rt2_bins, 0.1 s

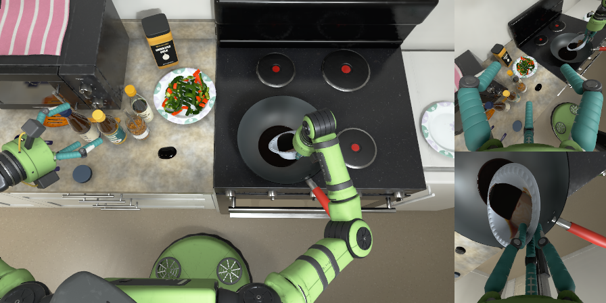R 483 -381 172, -1 -1 -100, -15 -99 2, 15. L 434 155 485, 68 -54 -50, -48 -84 26, 102. Camera 185 -160 1121, 30 1 -95, 1 -100 -1

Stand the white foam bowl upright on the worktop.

0 127 127 126 130 123 128 233 128 128 128 128 128 128 0
